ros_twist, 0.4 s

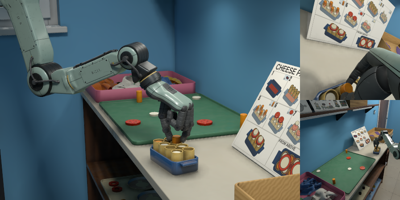R 277 -531 82, 0 0 -100, 40 -92 0, 9, tips 20 35 148, 21 74 150, 8 53 76, -13 51 67. Base. Camera -686 -1455 501, 66 71 -23, 73 -68 -2

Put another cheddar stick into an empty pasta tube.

twist: {linear: {x: 0.000, y: 0.000, z: -0.004}, angular: {x: 0.00, y: 0.00, z: 0.00}}
gripper: {position: 0.000}
thumb: {thumb_x: -0.002, thumb_y: -0.012, thumb_z: 0.005}
index: {index_x: -0.002, index_y: 0.011, index_z: 0.004}
middle: {middle_x: 0.000, middle_y: 0.000, middle_z: 0.000}
ring: {ring_x: 0.000, ring_y: 0.000, ring_z: 0.000}
cmd_vel: {linear: {x: 0.000, y: 0.000}, angular: {z: 0.000}}
